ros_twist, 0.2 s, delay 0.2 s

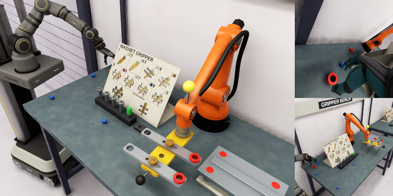R 497 274 64, -1 0 -100, 100 8 -1, 54, tips 13 6 105, 18 73 105, 3 72 105. Base. Camera 1304 -804 782, -36 72 -60, 89 46 1

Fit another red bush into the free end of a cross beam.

twist: {linear: {x: -0.002, y: -0.003, z: -0.027}, angular: {x: 0.00, y: 0.00, z: 0.00}}
gripper: {position: 0.054}
thumb: {thumb_x: 0.000, thumb_y: 0.000, thumb_z: 0.000}
index: {index_x: 0.000, index_y: 0.000, index_z: 0.000}
middle: {middle_x: 0.000, middle_y: 0.000, middle_z: 0.000}
cmd_vel: {linear: {x: 0.000, y: 0.000}, angular: {z: 0.00}}
